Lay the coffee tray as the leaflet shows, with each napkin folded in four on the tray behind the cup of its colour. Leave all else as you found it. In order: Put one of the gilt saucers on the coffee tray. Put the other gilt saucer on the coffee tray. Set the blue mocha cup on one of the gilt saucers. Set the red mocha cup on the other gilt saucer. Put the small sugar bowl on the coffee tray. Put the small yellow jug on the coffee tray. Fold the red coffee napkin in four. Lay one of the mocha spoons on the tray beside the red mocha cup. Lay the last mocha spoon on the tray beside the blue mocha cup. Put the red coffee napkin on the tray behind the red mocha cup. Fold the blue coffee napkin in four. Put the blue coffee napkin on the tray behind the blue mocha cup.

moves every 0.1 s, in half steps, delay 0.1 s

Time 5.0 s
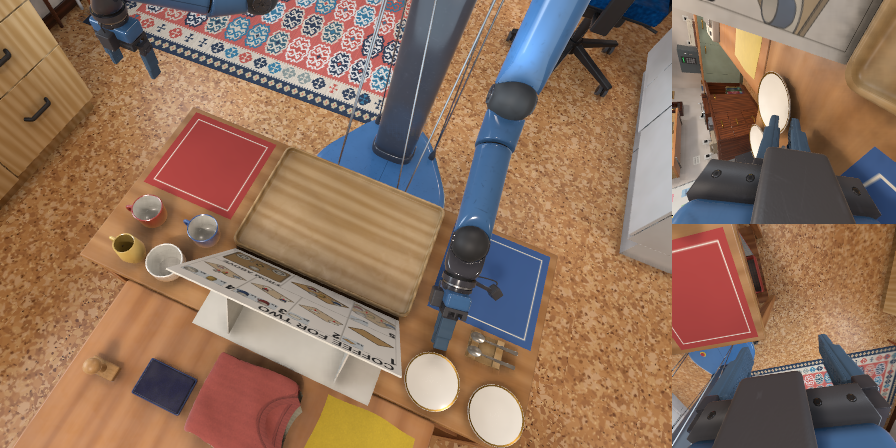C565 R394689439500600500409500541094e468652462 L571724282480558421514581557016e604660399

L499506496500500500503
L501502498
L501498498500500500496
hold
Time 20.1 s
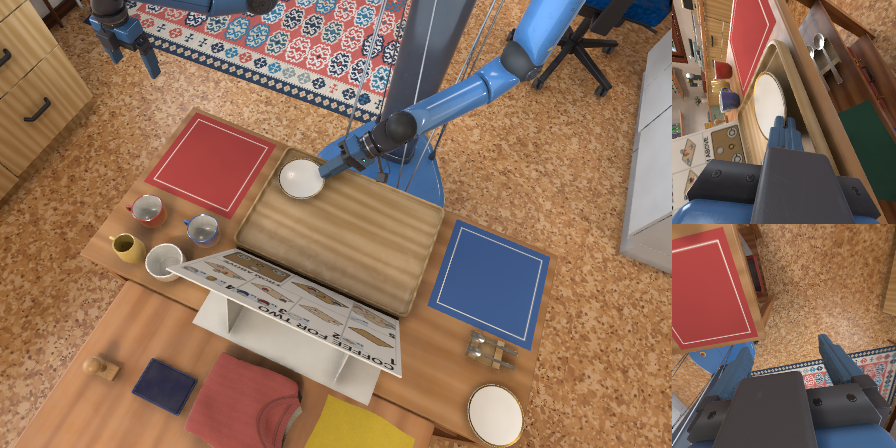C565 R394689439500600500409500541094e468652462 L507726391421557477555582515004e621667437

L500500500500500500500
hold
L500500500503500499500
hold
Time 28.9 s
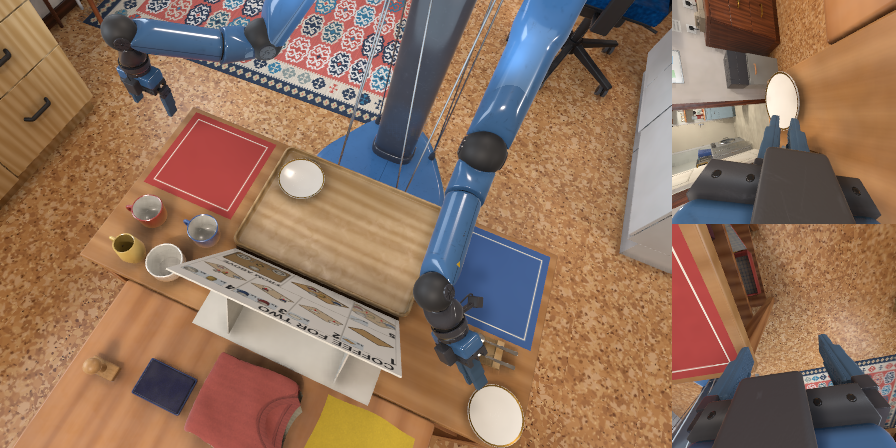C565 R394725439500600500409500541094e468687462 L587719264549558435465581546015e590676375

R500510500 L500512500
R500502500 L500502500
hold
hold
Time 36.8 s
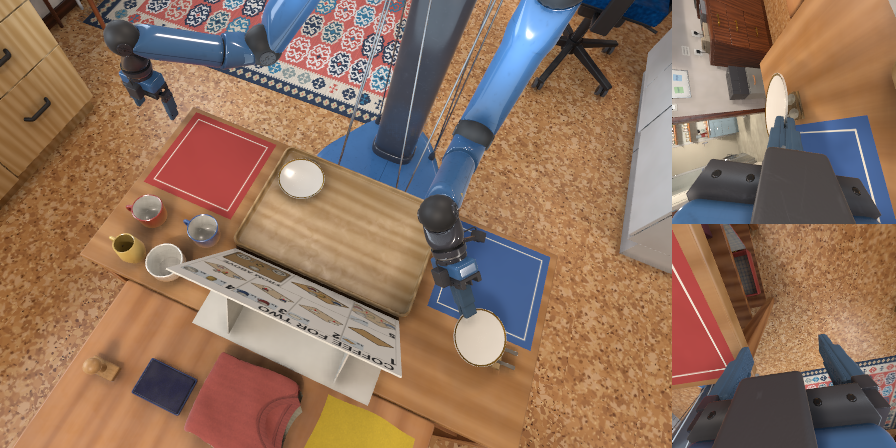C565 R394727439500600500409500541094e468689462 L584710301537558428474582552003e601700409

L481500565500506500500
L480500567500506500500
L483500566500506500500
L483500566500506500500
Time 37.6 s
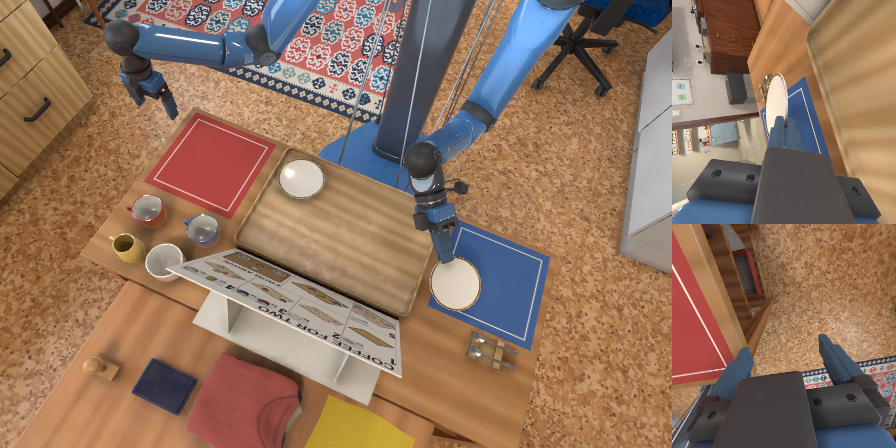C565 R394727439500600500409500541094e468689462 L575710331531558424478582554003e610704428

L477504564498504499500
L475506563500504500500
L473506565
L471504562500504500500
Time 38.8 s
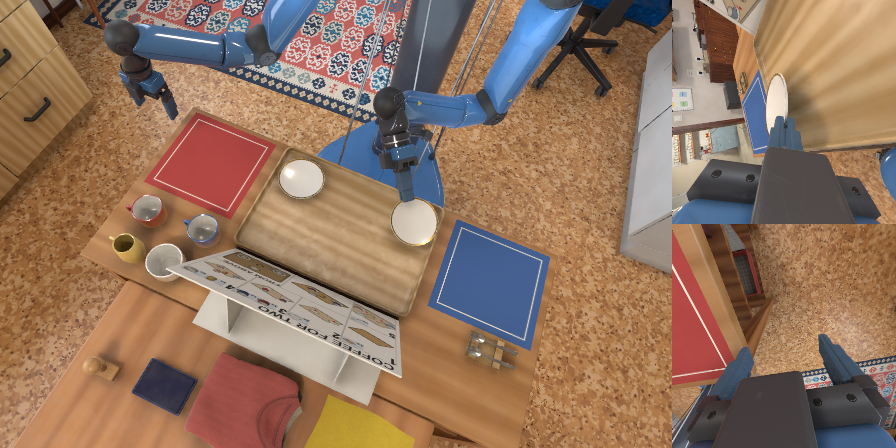C565 R394727439500600500409500541094e468689462 L558716369526557422482582555003e617705434

L493520513
L497514508
L499508504
L499502502
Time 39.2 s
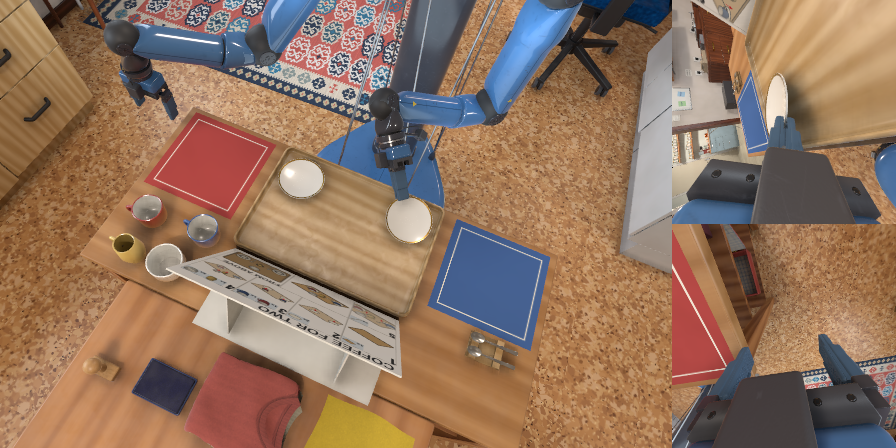C565 R394727439500600500409500541094e468689462 L557720371526558422482582555003e618705434

hold
hold
L500500500
L500506500
L500510500
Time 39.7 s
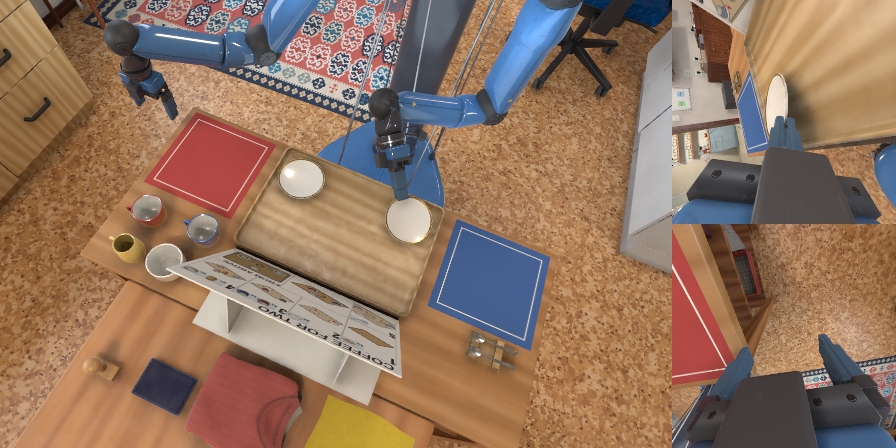C565 R394727439500600500409500541094e468689462 L557721371526558422482582555003e618705434

L500510500
L500512500
L502512501
L502512501
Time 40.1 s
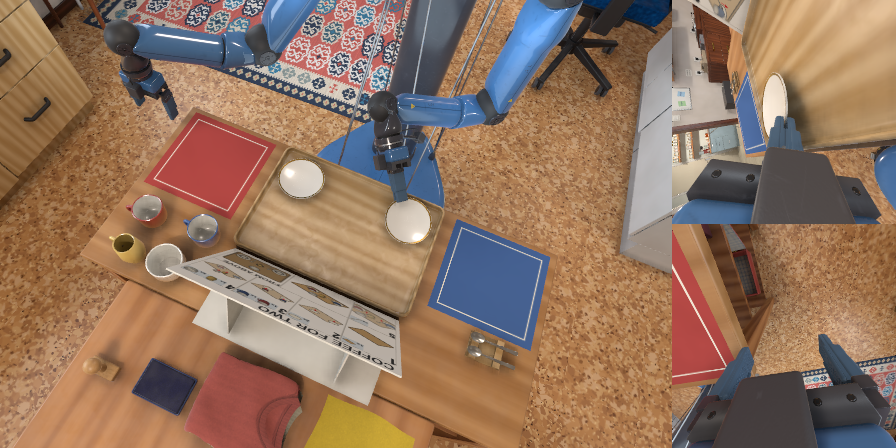C565 R394727439500600500409500541094e468689462 L557723371526557422482582554003e618705435

L500512500
L501510498
L501508498
L501508498
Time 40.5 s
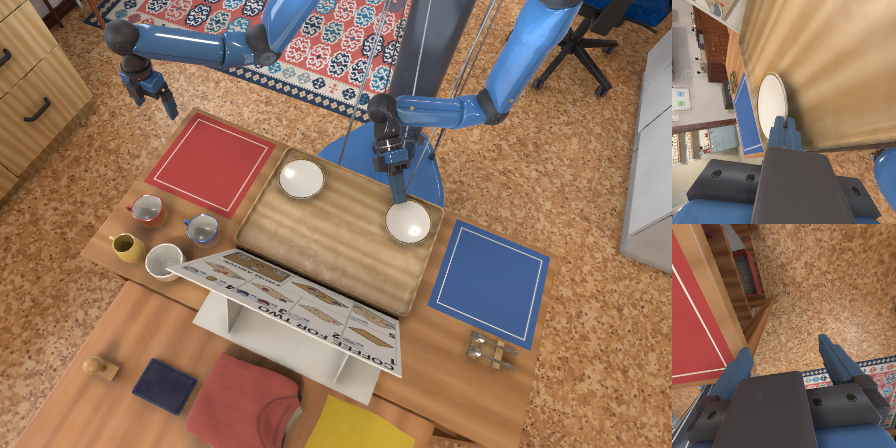C565 R394727439500600500409500541094e468689462 L557725371526557422482582554004e619705435

L500506500
L500504500
L500504500
hold
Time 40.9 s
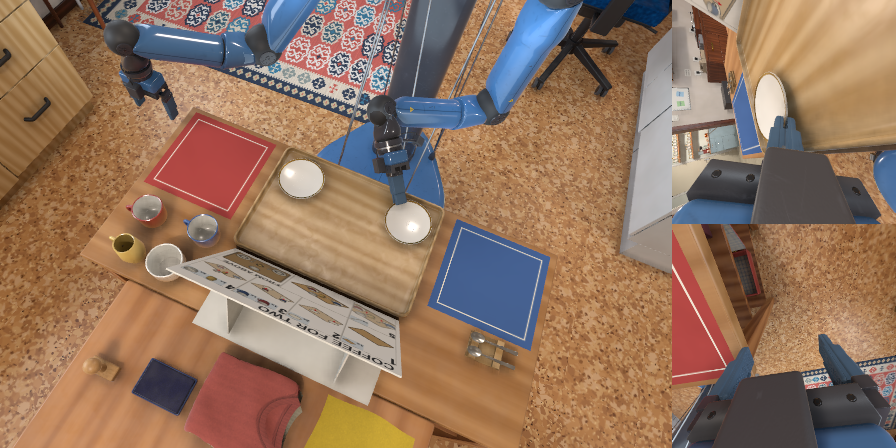C565 R394727439500600500409500541094e468689462 L557726371526557422482582554004e619705435

L500504500
hold
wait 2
L500500500502500501514
L500500500502500501506
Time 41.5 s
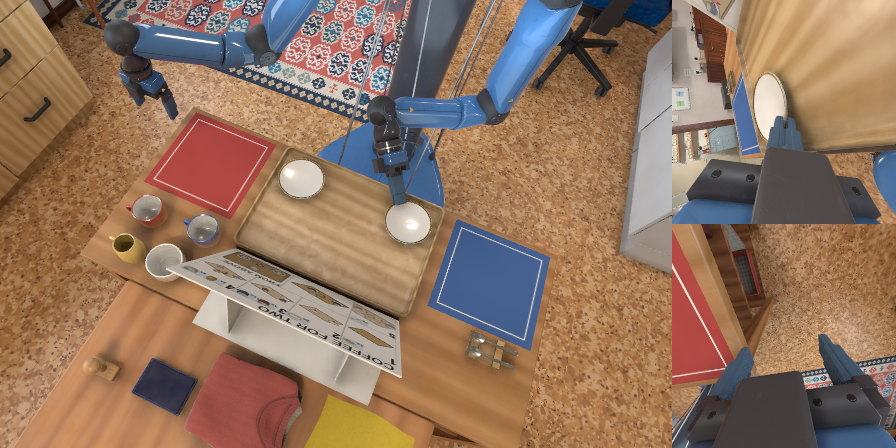C565 R394727439500600500409500541094e468689462 L557726371526557422482582554004e619705435

hold
hold
hold
L500502500
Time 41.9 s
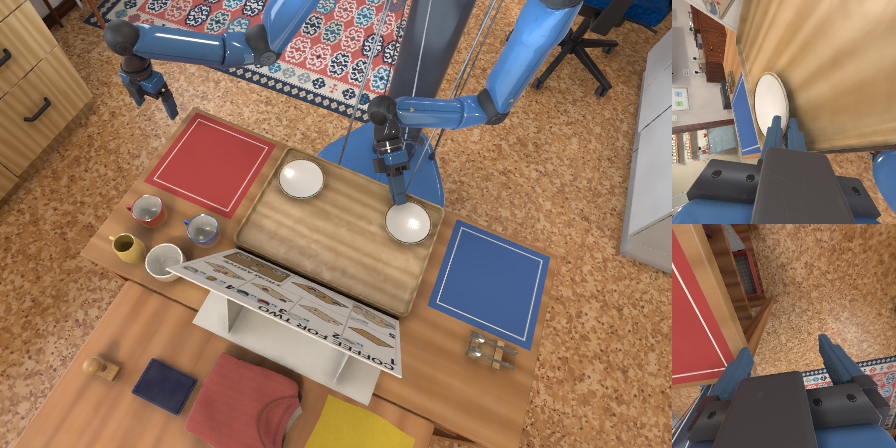C565 R394727439500600500409500541094e468689462 L557726371525557422482582555009e619705435

hold
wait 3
R501498496498498499500 L499500502
R504494489496496501500 L499500504
R507490481493492502500 L497498508
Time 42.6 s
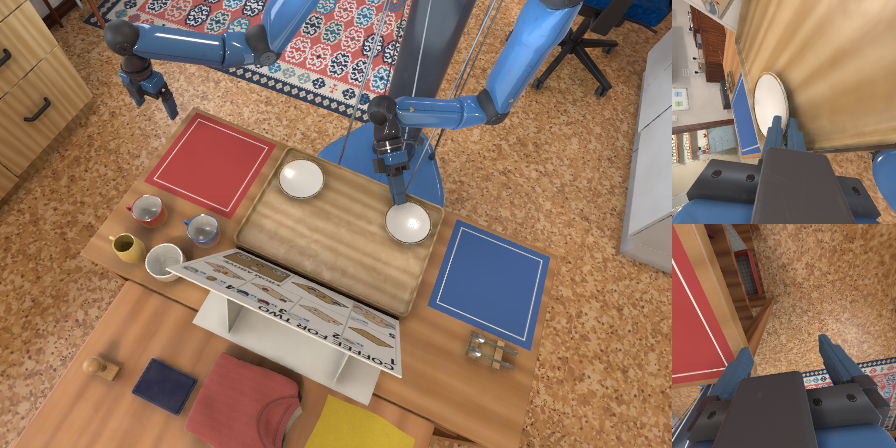C565 R394726438500600499408500539094e468689462 L557726371525558422482582555009e619705435

R510488472490488503500 L496496511
R513482462489484502500 L495490513500500500504
R516478455486480503500 L495484513
R518476449482478504500 L495480513
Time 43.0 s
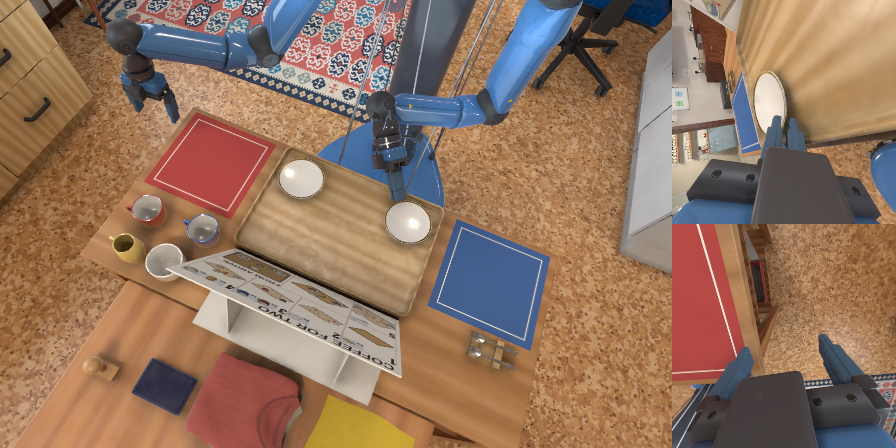C565 R397723430498599490404501528094e470690461 L556724374525558422482582555014e618705434

R521476448482478502500 L497480514
R521476448482478502497 L497476509502502501500
R521478446482478502500 L498468499502506501500
R525480443484478503496 L507460487504510501500
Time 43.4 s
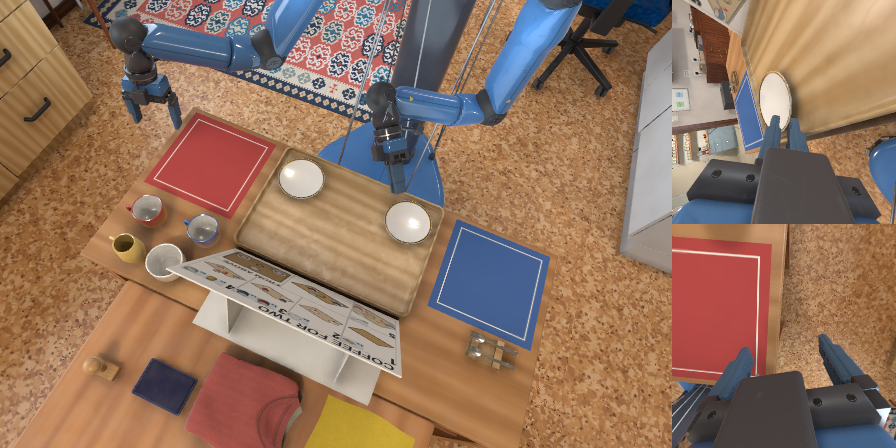C565 R402718418499597476401501511091e471690460 L555718376523559422483581556014e618705434

R525480441487478502500 L520458473508514501500
R528482440487478500500 L535466462510516501505
R529482438489478500500 L548480449508516501500
R530486439491478501500 L557490442508514501503
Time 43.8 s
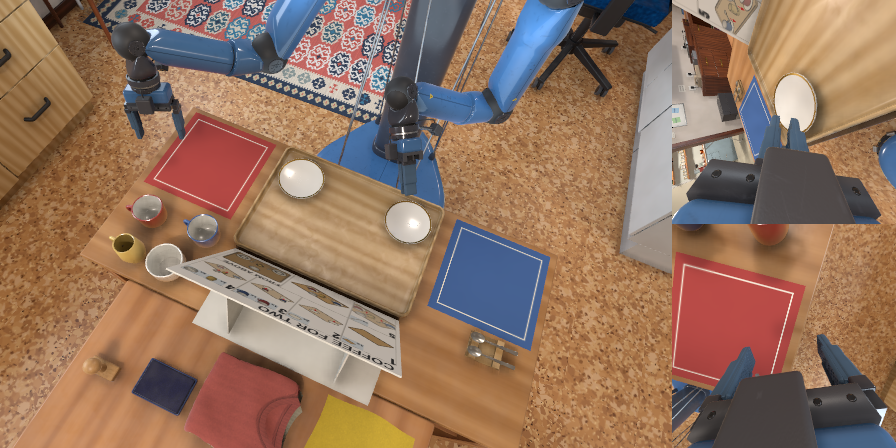C565 R408713404503594467400501494090e472690456 L562711367514564425489577563014e623704437

R529488442494480500503 L560494441508514501500
R529490442494480498500 L560494441508516501500
R530492441496480499500 L559494442508516501500
R532496441496482499500 L559496442508516501500
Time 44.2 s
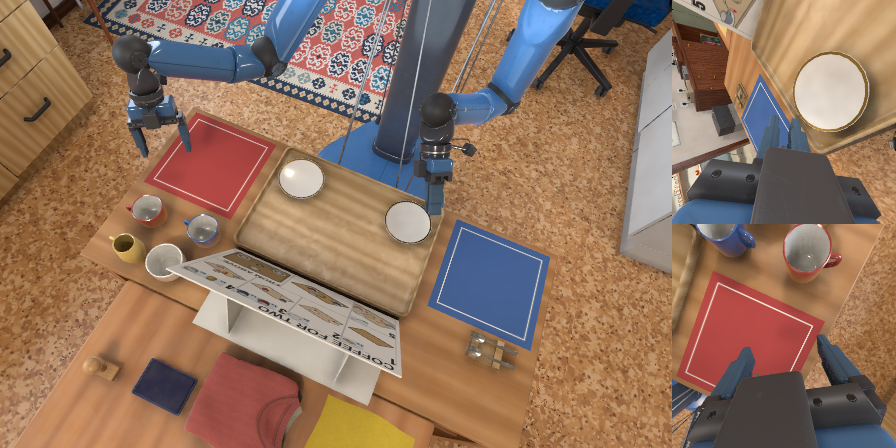C565 R414711391509593465402501478093e472688450 L575710354505570428497572570017e627704444

R531496443496482499495 L560496441508516501500
R529494442498482499500 L558498438509516499503
R530494441498480499500 L556500437511516500500
R532494441496480499496 L555502437511518498504
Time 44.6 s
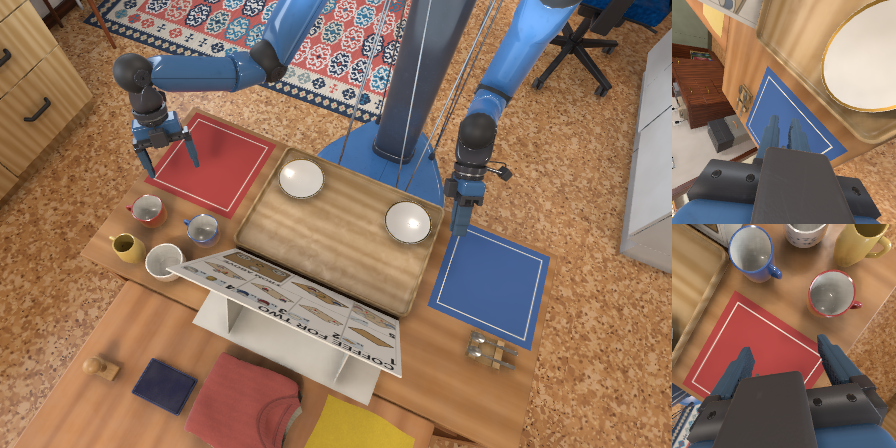C565 R421710378514592465407501464088e472685444 L588710340496575434506566575017e619704443

R532492441496482499500 L555500437511520498500
R531492443497482501500 L555502437511520498500
R531492443497482501500 L555502437514522497500
R530492445496482499500 L552502438514522497500
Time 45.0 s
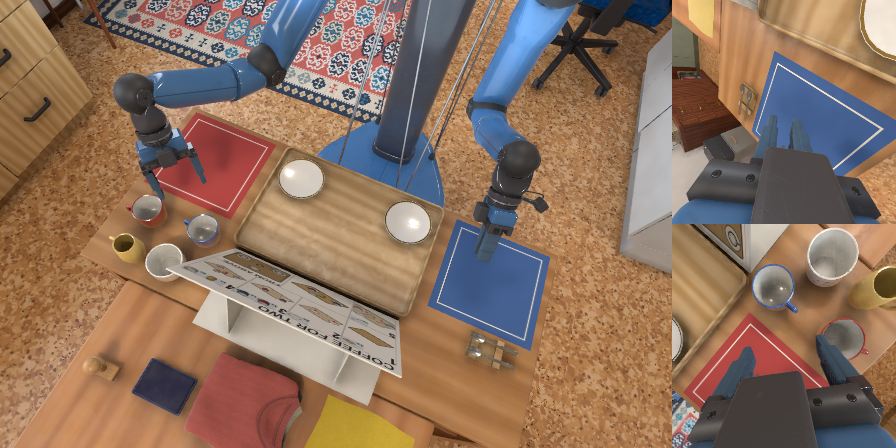C565 R428709365519592465413500451087e472681437 L600710326487581443520558579021e615705427

R527494448496484499500 L546502442511520498500
R523494455498486499500 L538504452510518497503
R522496463498488499500 L533502461508514496500
R516496472498490499500 L526500469507510498500
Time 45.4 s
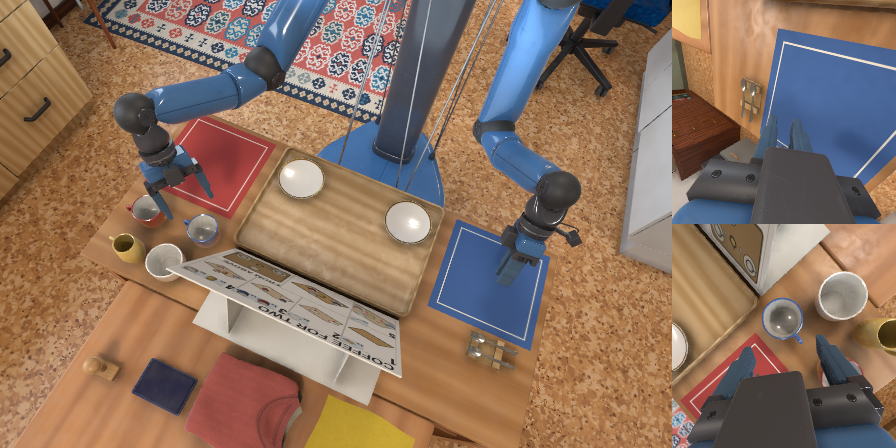C565 R433708355524591466419500441087e472677430 L609711315481586452532552579024e616702412

R511498481498494499500 L518500479505508498500
R505496487498496499500 L511500487503506499500
R501498496500498500500 L506500496
R500500500
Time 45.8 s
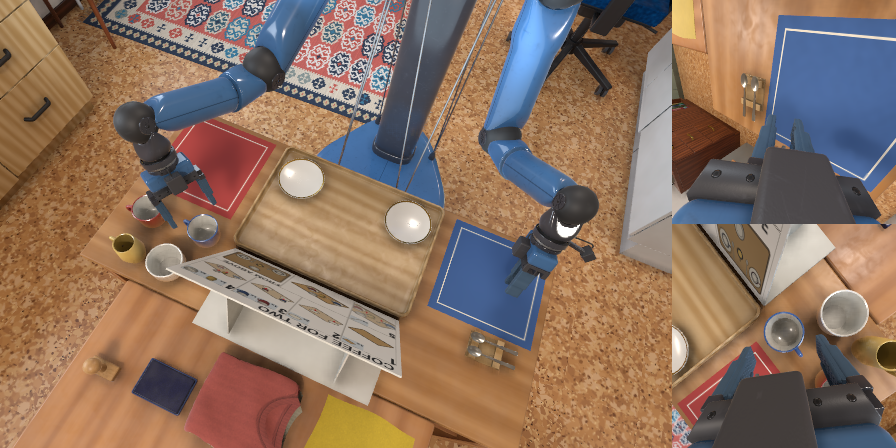C565 R435708352526591467421500439087e471675428 L612711311480587455536549579024e618701406

hold
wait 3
L500500500
L498500499
hold
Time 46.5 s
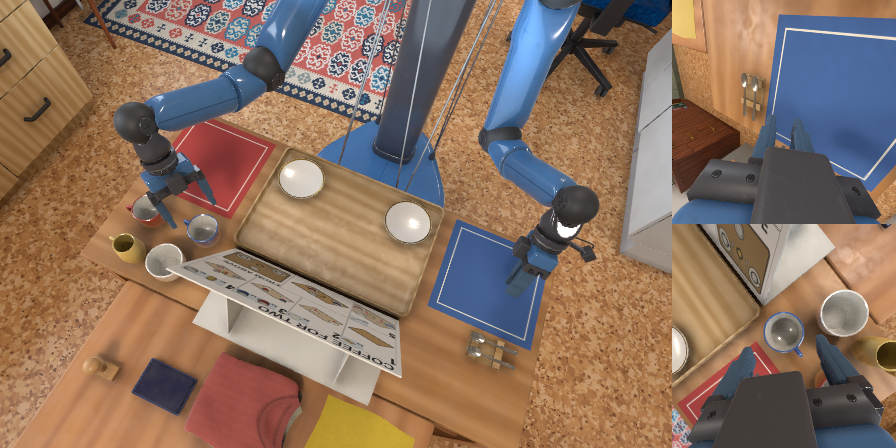C565 R435708352526591467421500439087e472675428 L611711311480587455536549579024e618701407

L500500500
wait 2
R503504499
R504512495
R505522491
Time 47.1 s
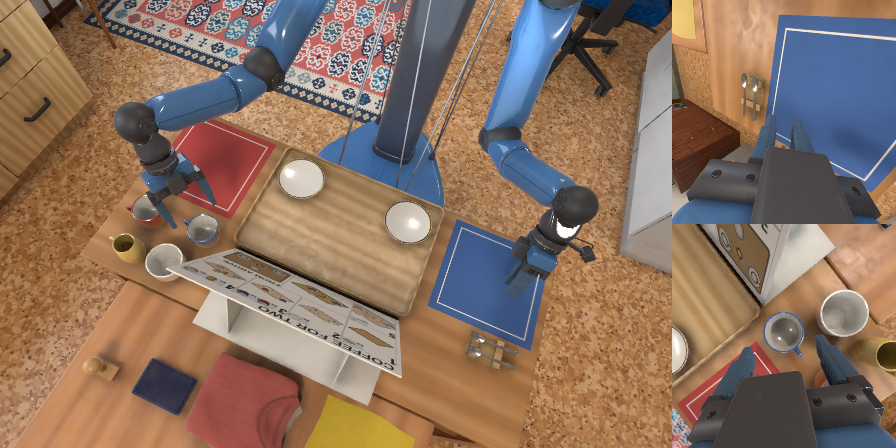C565 R435709351526591467421500439087e472676428 L611711311480587455536549579024e618701407

R508528490
R510534489
R511538487
R510538484
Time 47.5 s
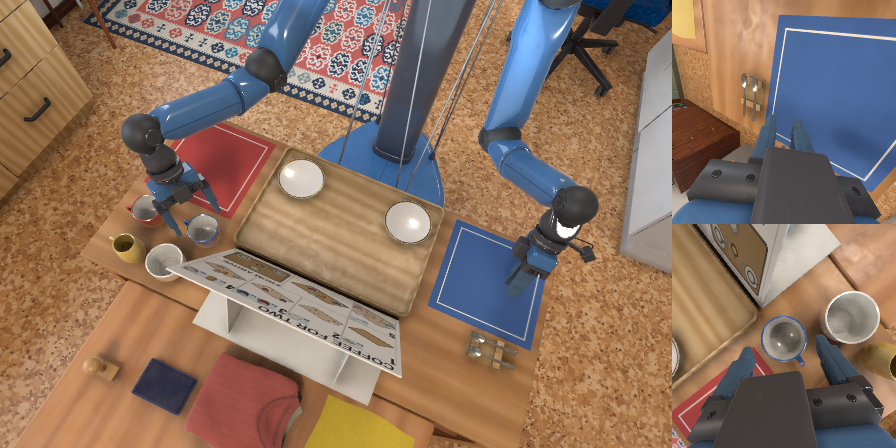C565 R437716349526591467421500439087e473676428 L611711311480587455536549579024e618701407

R509534486
R510528491
R509524493
R505518493
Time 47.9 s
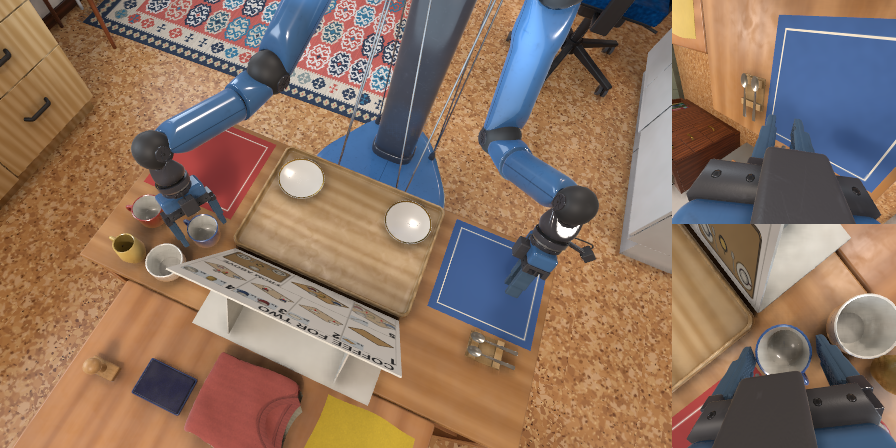C565 R439723346526591467421500439087e475677427 L611711311480587455536549579024e618701407

R501512496
R501506498
hold
hold
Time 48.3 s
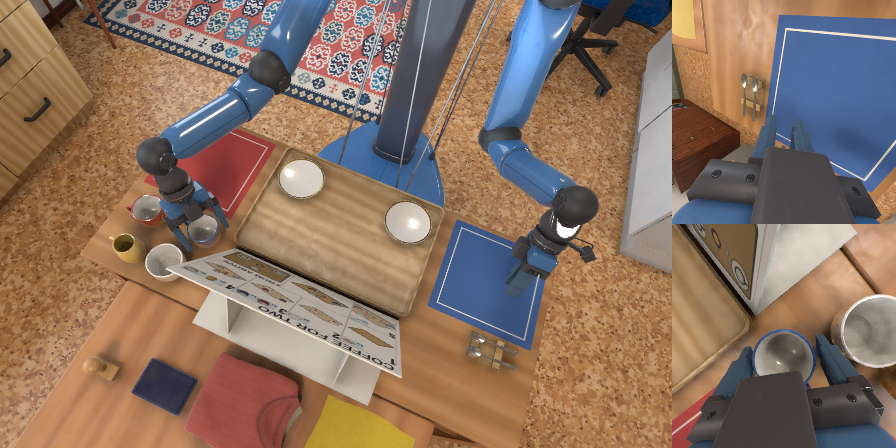C565 R439725345526591467421500439087e475676427 L611711311480587455536549579024e618701407

R500498500500500500483
hold
hold
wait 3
R499500502500500500488
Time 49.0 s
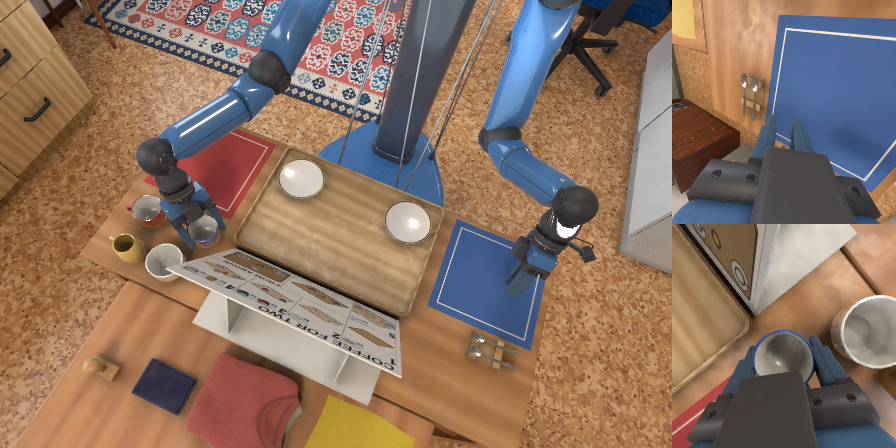C565 R439725345526591467421500439070e475676427 L611711311480587455536549579024e618701407

hold
hold
hold
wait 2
R500488500
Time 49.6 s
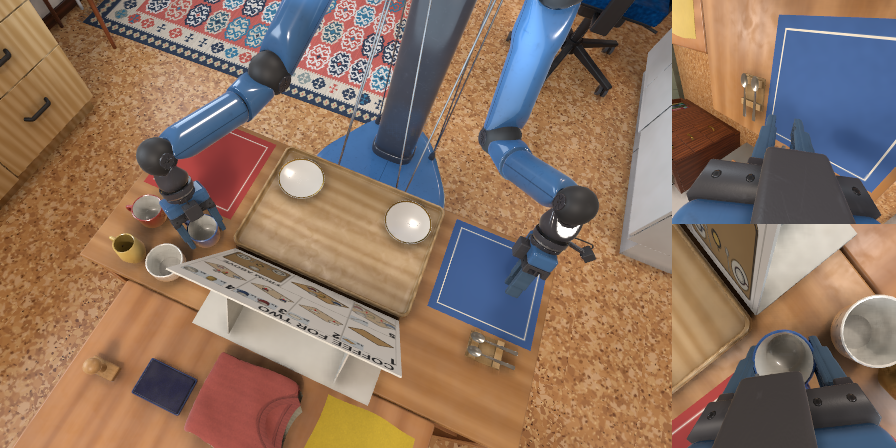C565 R439725345526591467421500439068e475676427 L611711311480587455536549579024e618701407

R502474501
R506460508
R515454522
R528456540
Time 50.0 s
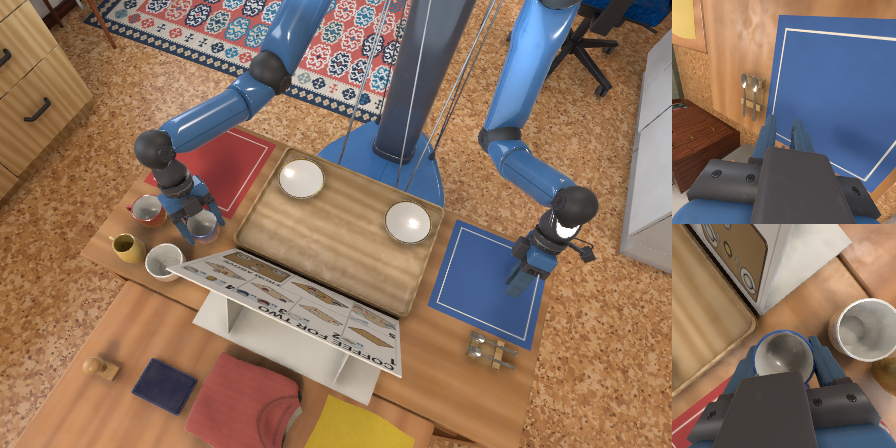C565 R441718347525591467421499439068e476678428 L611711311480587455536549579024e618701407

R541466553
R557474548
R570480536
R580490520
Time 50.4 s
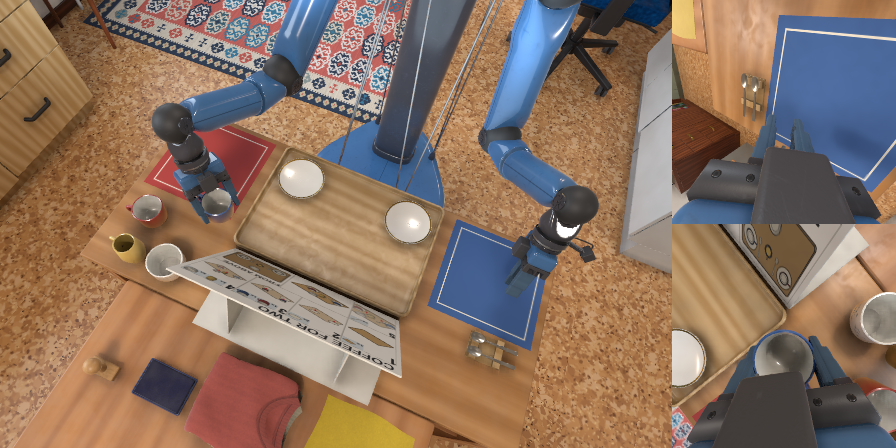C565 R452711357525591466421499439068e484687436 L611711311480587455536549579024e618701407

R584496509
R586498503
R584498503
R584498503
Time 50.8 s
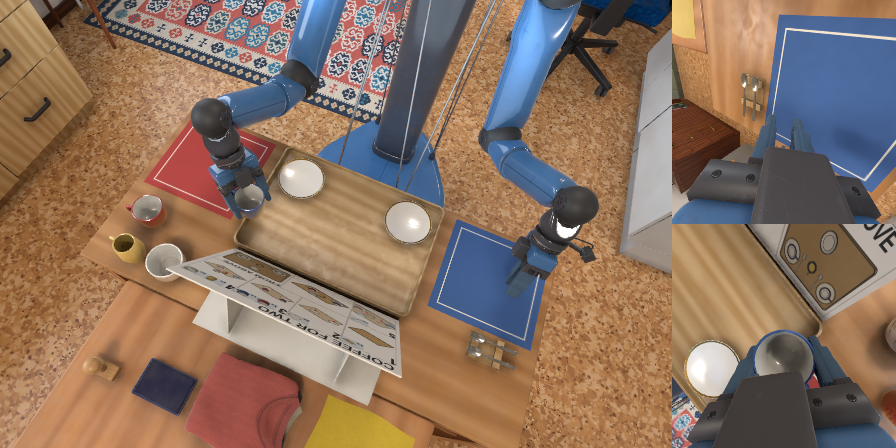C565 R471711358525591467421499439068e493693439 L611711311480587455536549579024e618701407

R582498502
R582498502
R582498502501498498500
R582498502
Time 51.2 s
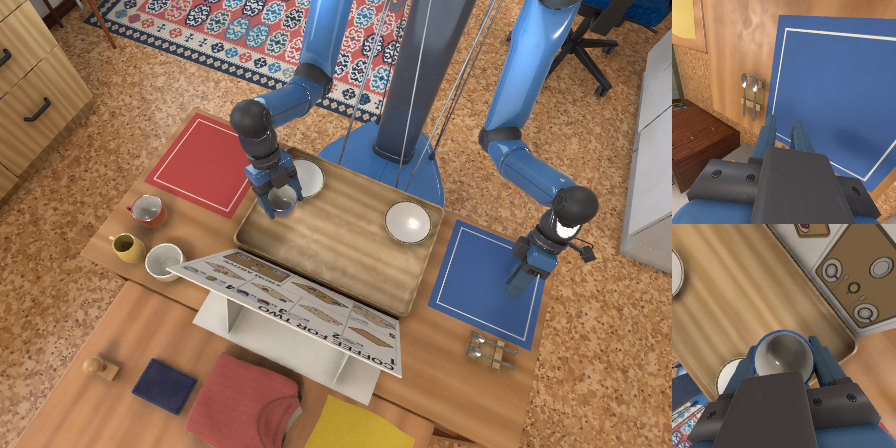C565 R489711359526591467421500438068e502696442 L611711311480587455536549579024e618701407

R584500503498498499500
R582500502
R582498502
R582498502
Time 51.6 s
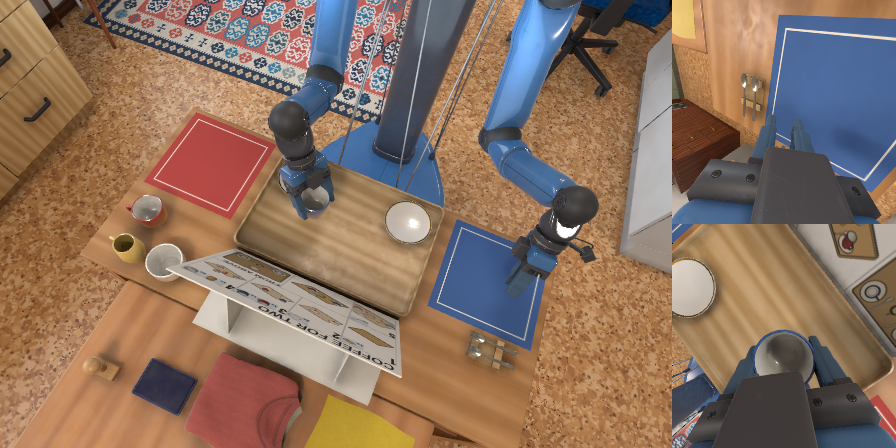C565 R508711359526591466422499438068e509698445 L611711311480587455536549579024e618701407

R582498502
R583498500
R581500499
R581500499
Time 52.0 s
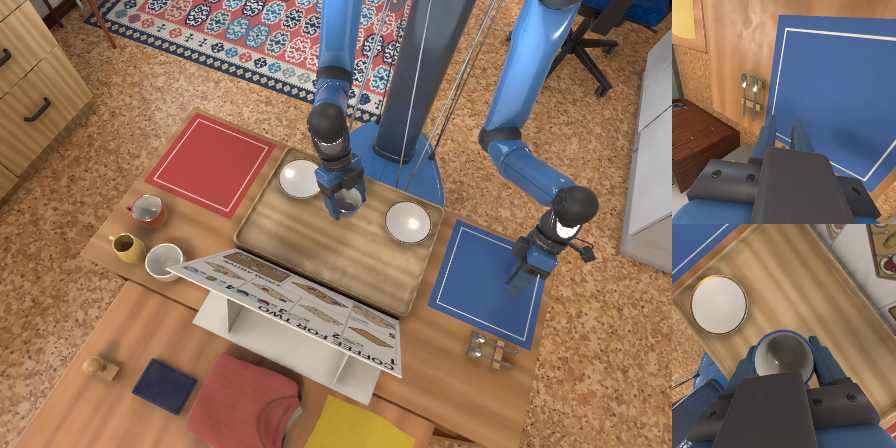C565 R526711359526591467422499438068e515699446 L611711311480587455536549579024e618701407

R581500499
R584500498
R582500496
R582500496
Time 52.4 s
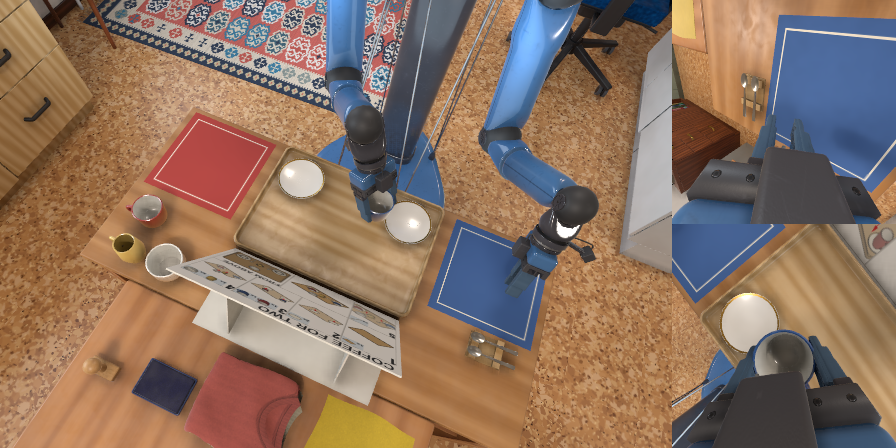C565 R545711358526591467422499438068e521699446 L611711311480587455536549579024e618701407

R580502497
R569510497
R553518500
R534526500
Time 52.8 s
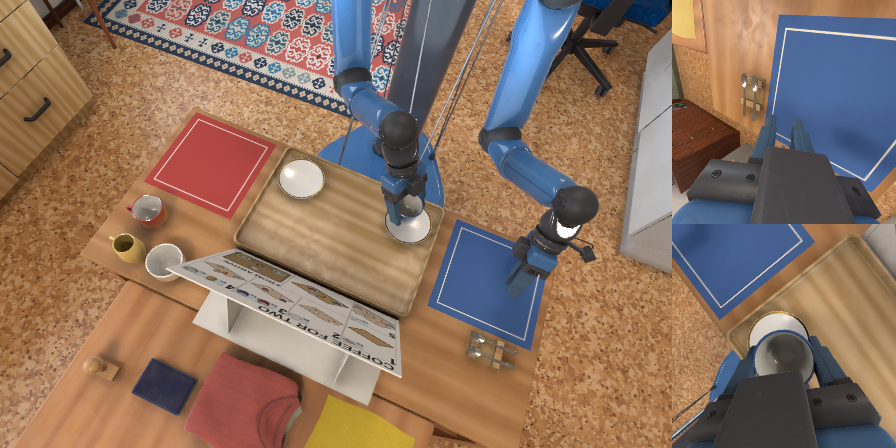C565 R560714357526591467422499438068e526698445 L612711311480587455536549579024e618701407

R517530500
R506524500
R503512499
R501504498
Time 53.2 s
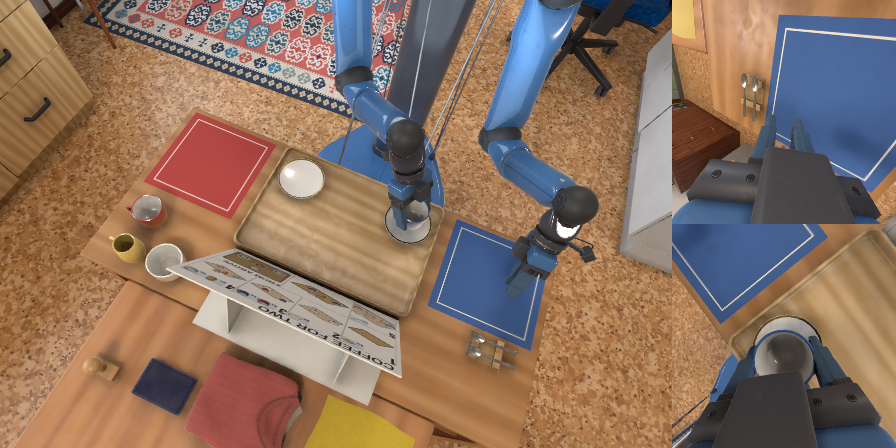C565 R563719357526591467422500438068e526699446 L611711311480587455536549579024e618701407

hold
hold
R499500502
R497504501
R497506503
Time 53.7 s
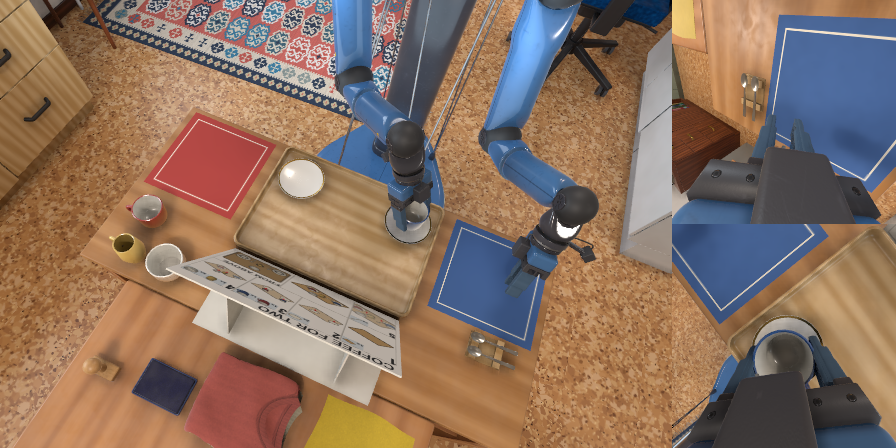C565 R562720357526590466422500438068e526699446 L611711311480587455536549579024e618701407

R497508503
R497508501
R500508500
R500506500
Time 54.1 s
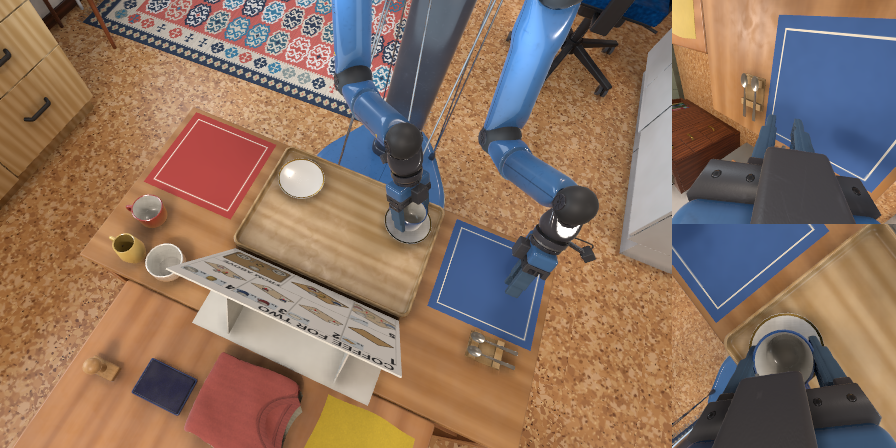C565 R562722357526591467422500438068e526699447 L611711311480587455536549579024e618701407

R500504500
R500504500
hold
R500498500
hold
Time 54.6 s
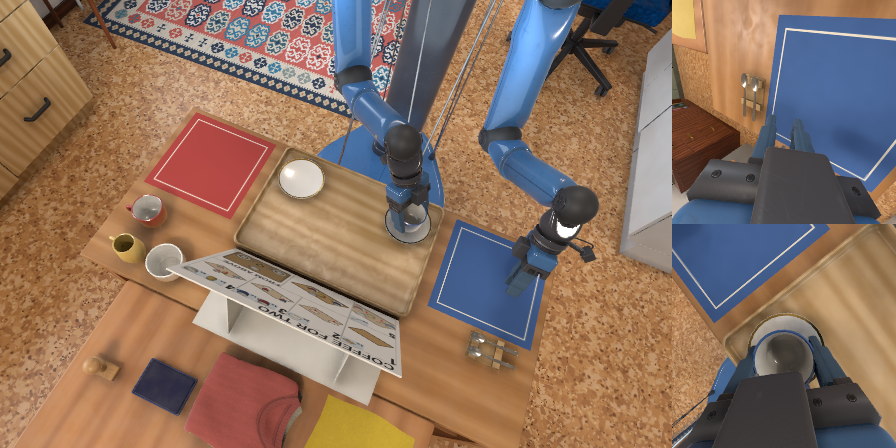C565 R562722357526591467422500438068e526699447 L611711311480587455536549579024e618701407

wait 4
R499502502
R499504502500498500514
R499504502502498501508
hold
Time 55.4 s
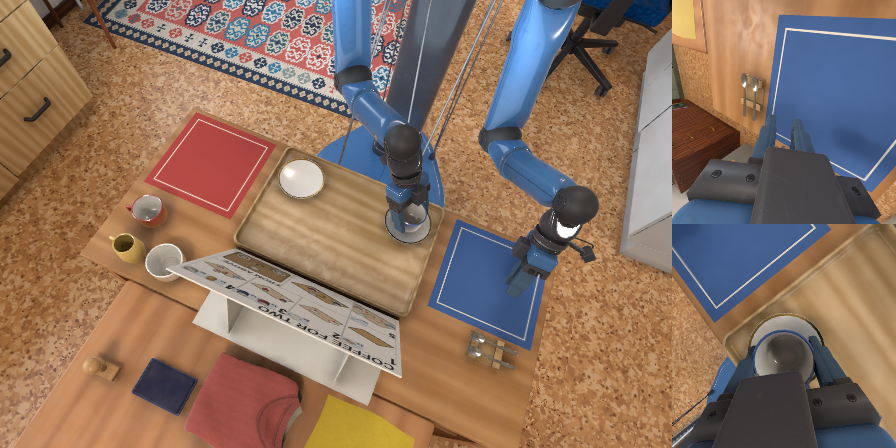C565 R562722357526591467422500437068e526699447 L611711311480587455536549579024e618701407

hold
hold
hold
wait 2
R500500500
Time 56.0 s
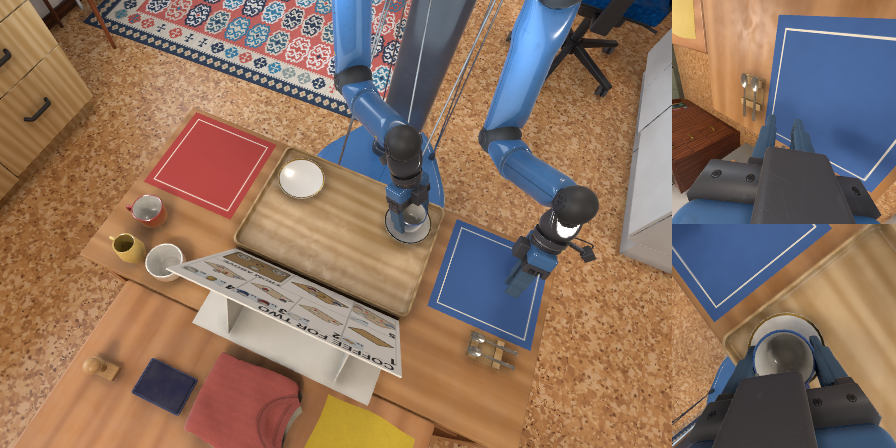C565 R562723357526591467422500437076e526699447 L611711311480587455536549579024e618701407

hold
R500498500500502500510
hold
hold
